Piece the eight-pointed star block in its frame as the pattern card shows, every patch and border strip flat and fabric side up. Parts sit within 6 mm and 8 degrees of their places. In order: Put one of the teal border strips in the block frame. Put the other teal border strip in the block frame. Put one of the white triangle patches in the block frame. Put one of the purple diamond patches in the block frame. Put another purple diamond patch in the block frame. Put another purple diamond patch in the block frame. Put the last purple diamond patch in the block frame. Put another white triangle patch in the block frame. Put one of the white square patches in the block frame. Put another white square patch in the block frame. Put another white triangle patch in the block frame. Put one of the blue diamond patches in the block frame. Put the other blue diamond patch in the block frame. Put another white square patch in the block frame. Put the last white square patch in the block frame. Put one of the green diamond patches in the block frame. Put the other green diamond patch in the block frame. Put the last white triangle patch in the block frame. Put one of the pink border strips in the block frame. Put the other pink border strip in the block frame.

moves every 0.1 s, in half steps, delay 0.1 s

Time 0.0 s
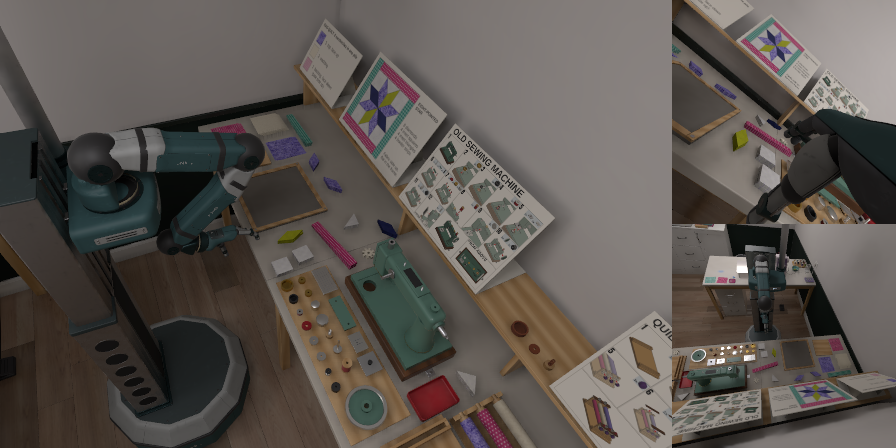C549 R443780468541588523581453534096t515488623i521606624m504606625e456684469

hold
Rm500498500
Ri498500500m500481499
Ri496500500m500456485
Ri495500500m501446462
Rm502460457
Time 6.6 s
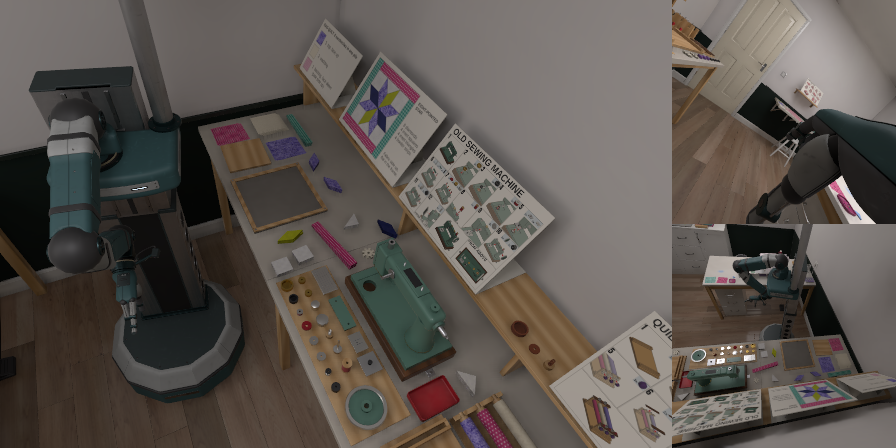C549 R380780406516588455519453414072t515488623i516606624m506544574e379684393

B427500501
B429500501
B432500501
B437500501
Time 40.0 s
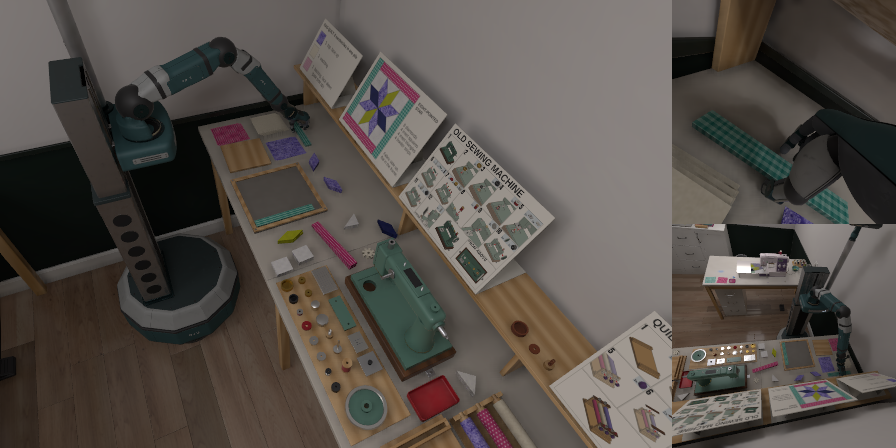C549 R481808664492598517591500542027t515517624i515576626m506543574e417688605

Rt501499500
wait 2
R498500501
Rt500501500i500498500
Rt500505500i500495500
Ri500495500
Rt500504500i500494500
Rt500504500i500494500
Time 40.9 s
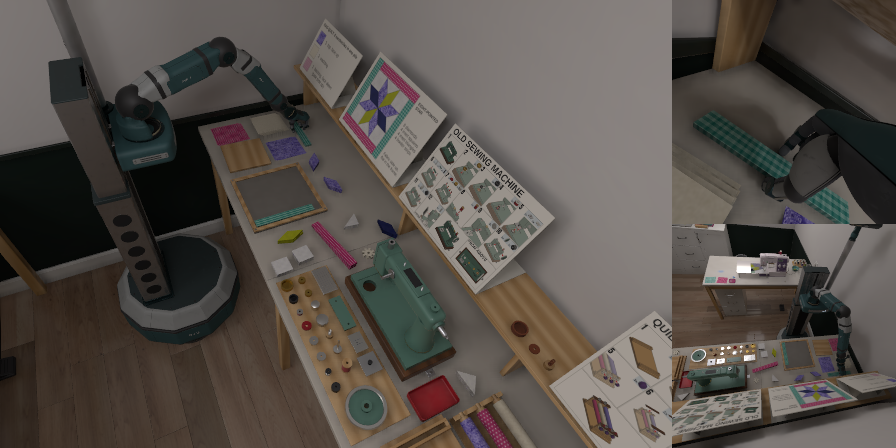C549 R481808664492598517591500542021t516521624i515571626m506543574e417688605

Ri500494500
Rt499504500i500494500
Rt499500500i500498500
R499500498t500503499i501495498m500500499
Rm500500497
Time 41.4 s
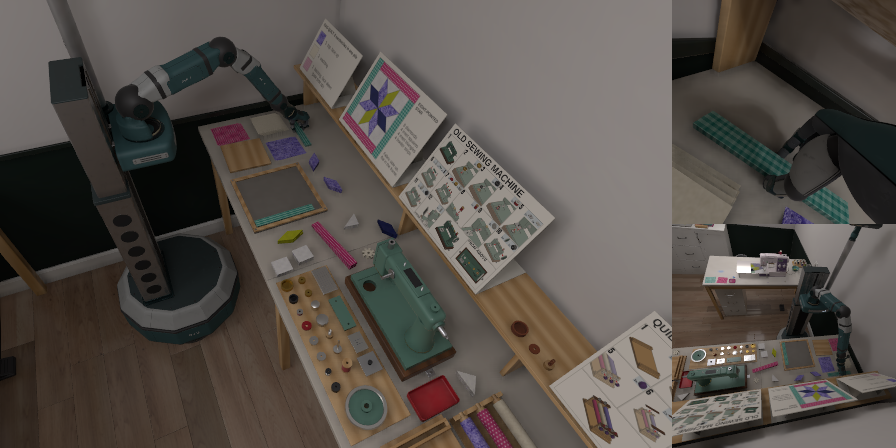C549 R481807664492598517591500542017t515523624i515567626m506543574e417688605

Rt500506499i500495499
Rm500500497
Rm500500497
Rt501505500
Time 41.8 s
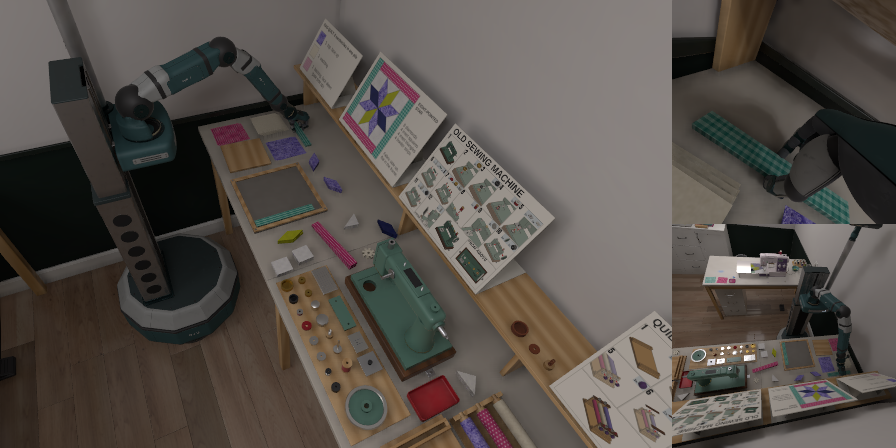C549 R481807664492598517591500542016t515524624i515566626m507543571e417688605

hold
R500490500
R500476500
R500456496
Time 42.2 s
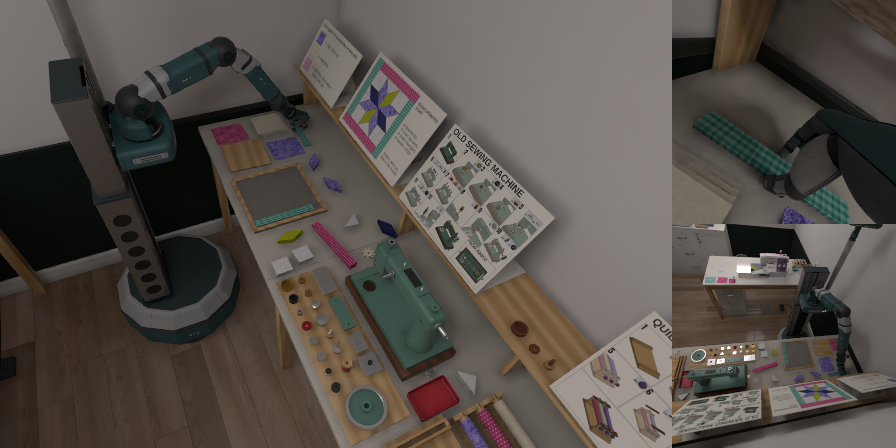C549 R481806664492598517591500542016t516524625i515566626m507543569e417686605

R499440487500502500500
R498446466500504500500
R496468441500508500500
R495488424500510500500
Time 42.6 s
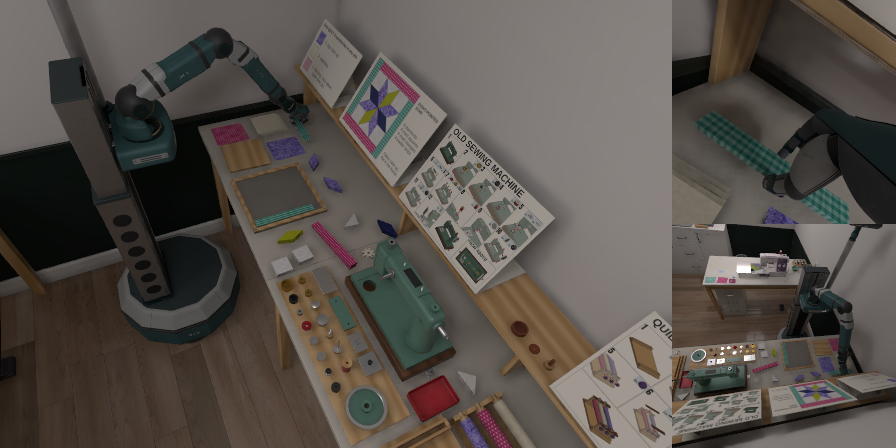C549 R480796659493598517592499540016t516524625i515566626m507543569e415675600

R493496420500512500500
R492498418498512501500
R493500416498512501500
R495498415498512501500
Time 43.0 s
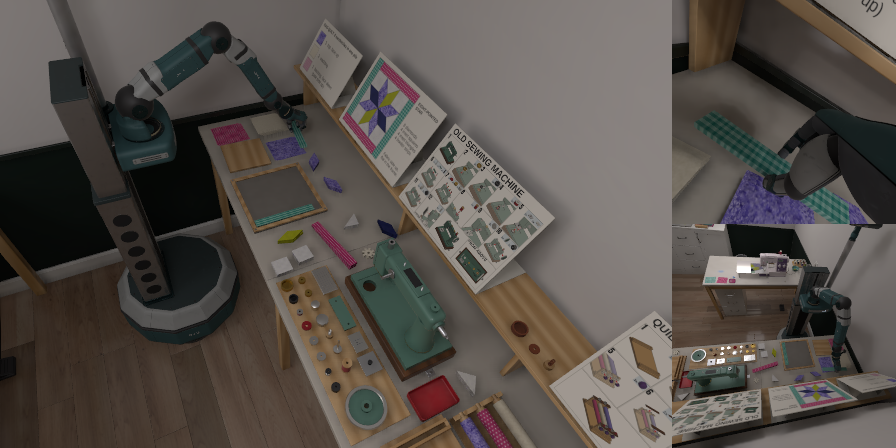C549 R479795642494598518595500532016t516524625i515566626m507543569e416669594

R497498414498514501500
R498500416498514501500
R498500416500514500500
R497500414500514500500
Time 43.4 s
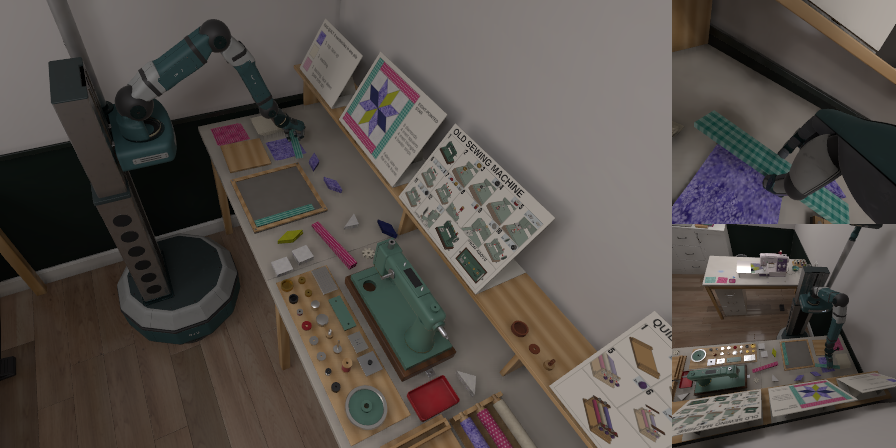C549 R478795625496598518597500523016t516524625i515566626m507543569e418665586

R495500415500514500500
R495500415498516501500
R494502413498516501500
R493500416500516500500
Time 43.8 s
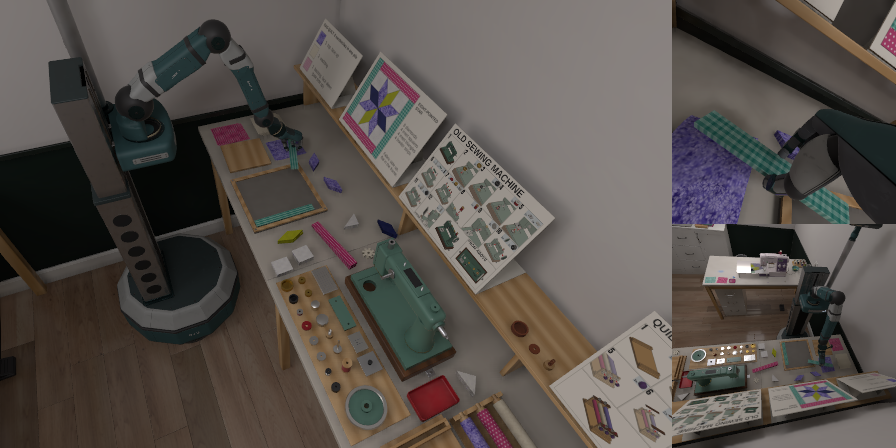C549 R477795607498598519599500512016t516524625i515566626m507543569e419662578

R491498416500516500500
R491498416500516500500
R493500414500518500500
R493500416500518500500
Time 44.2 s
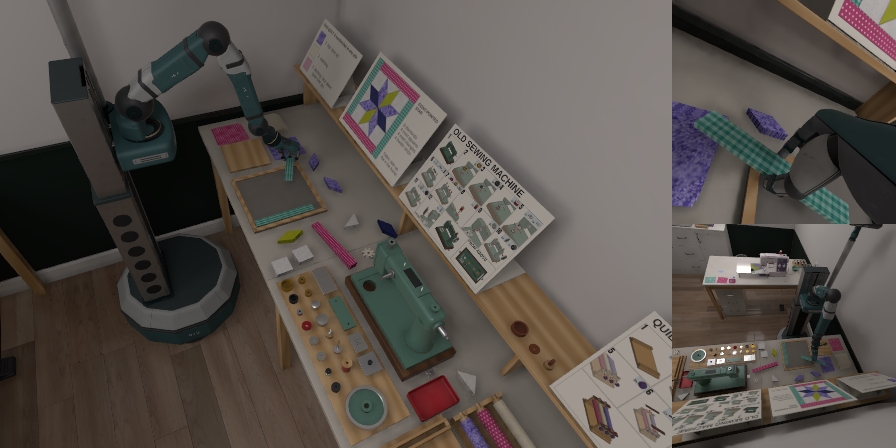C549 R475795590500598519600500500016t516524625i515566626m507543569e420659569

R493502416498518501500
R493502414498518501500
R491504414498518501500
R494516426500516500500
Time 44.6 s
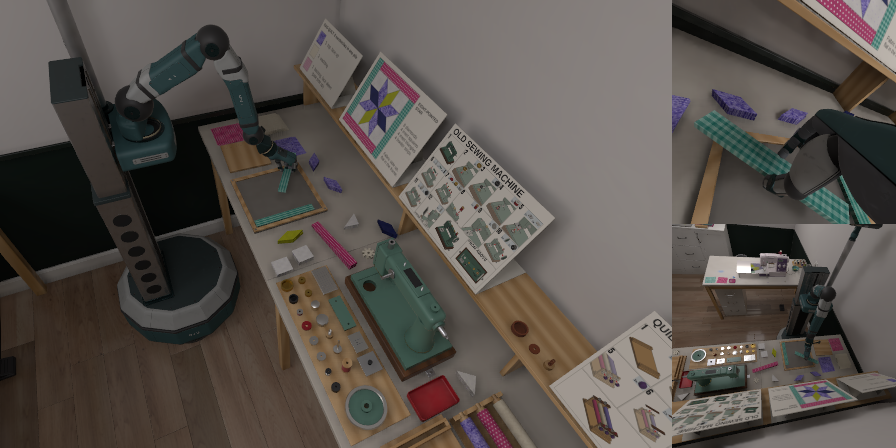C549 R473795573502598519599500487016t516524625i515566626m507543569e421658560

R497538449500512500500
R498550470t499505499
R500544485
R498526495502502499500
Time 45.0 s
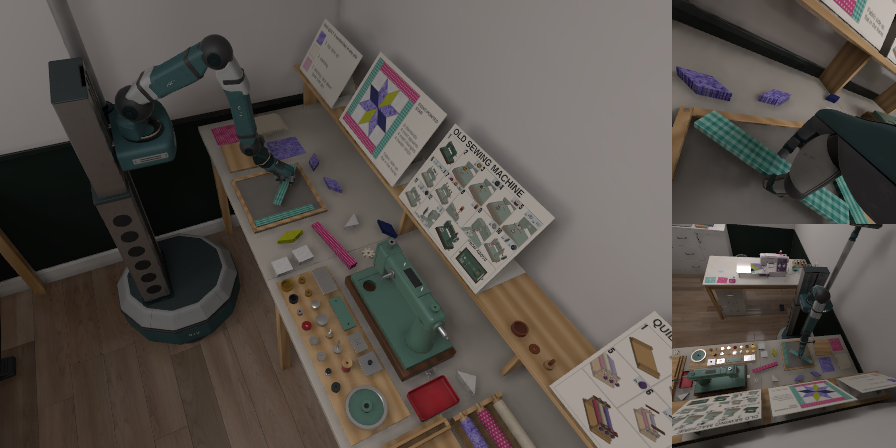C549 R472802564504598518598500480016t515524625i515566626m507543569e426665556

R495510498504506498500
R491502500506510499500
R489500500510512498500
R488500503512514497500
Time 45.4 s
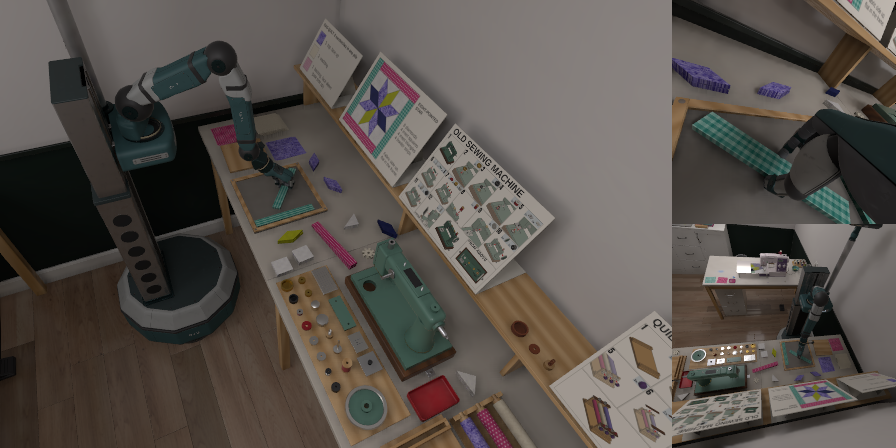C549 R471805564505598522597500475016t515524625i515566626m507543569e427667556

R486500504513516494500
R486500504513516494500
R486502504513516494500
R487502506514514496500
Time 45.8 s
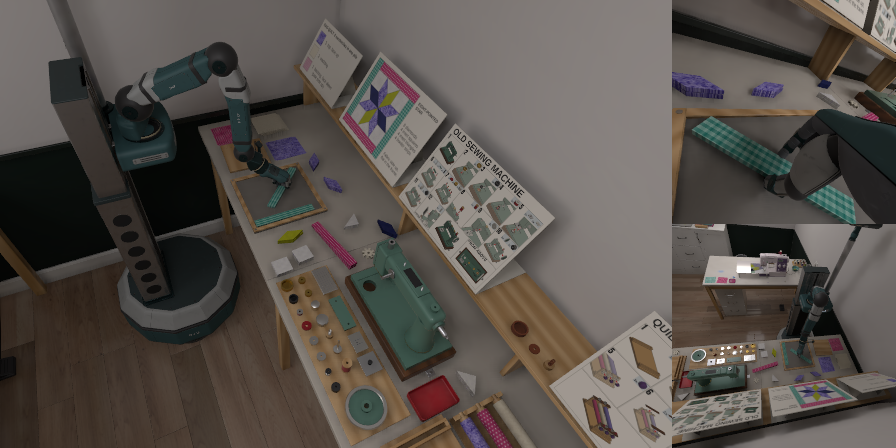C549 R469804565512595530594500465016t514524625i515566626m507543569e428668556

R485502506515514494500
R487500506515514494500
R487502506515514494500
R487502506514514492500t502505499
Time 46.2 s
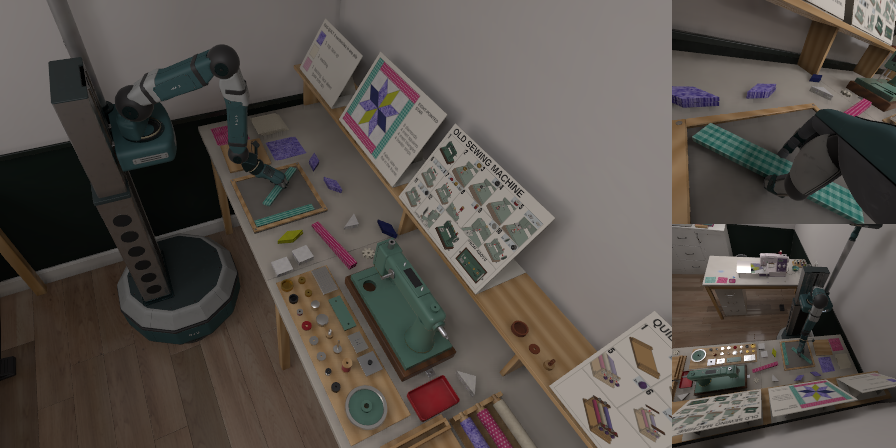C549 R466805567519591538589500455016t514524625i515566626m507543569e429671557

R487502506516514491500
R490500507516512491500
R490502507514510492500
R492502506512508493500
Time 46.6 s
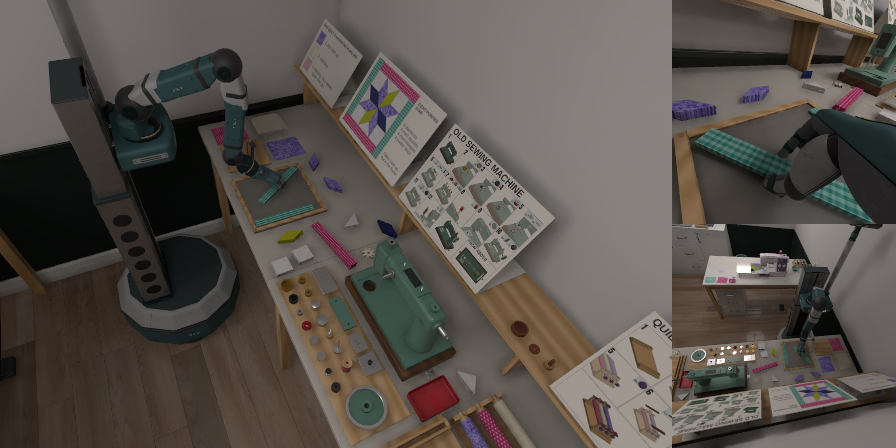C549 R464805568528585545585500447016t516524625i515566626m507543569e431675558

R495502504508506494500
R496502502505504498500
hold
hold
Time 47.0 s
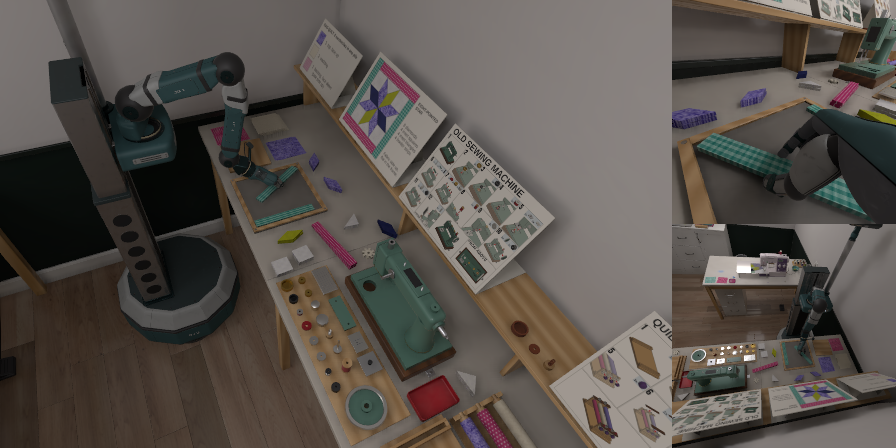C549 R463805569533581548583500444015t516524625i515566626m507543569e432677558

hold
R503498501
R503500503
R506500504
R506500504
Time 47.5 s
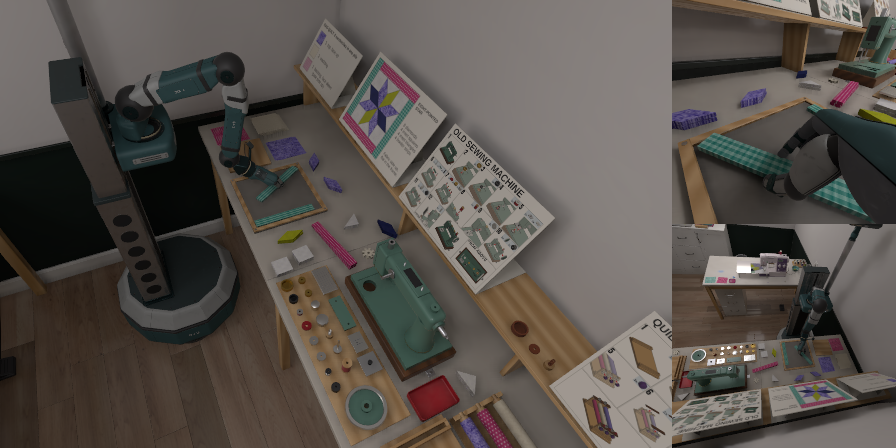C549 R464805569533581548583500444015t516524625i515566626m507543569e431676558

hold
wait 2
Rt500502500i501497500
Rt499500500i500499500
Rt500498500i500502500
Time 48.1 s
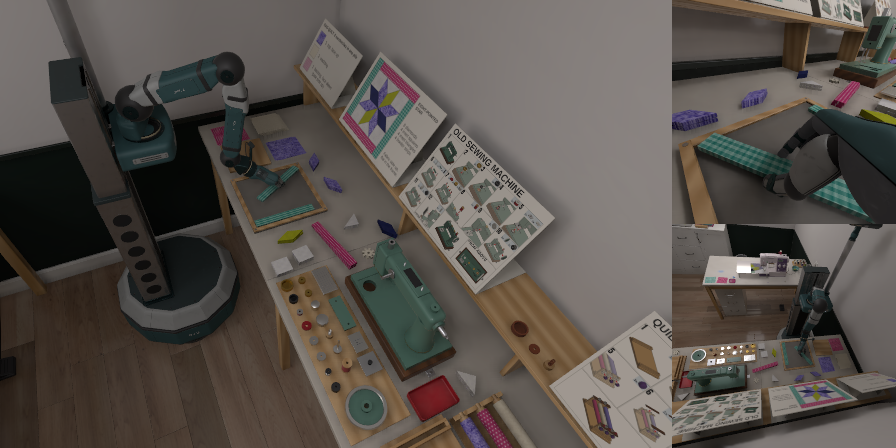C549 R464805570532581548583500444016t516524625i515566626m507543569e431676559

Rt500496500i499505500
Rt500492500i500510500m500500501
Rt500495500m500500502
Rt500499499i501504499m500499503
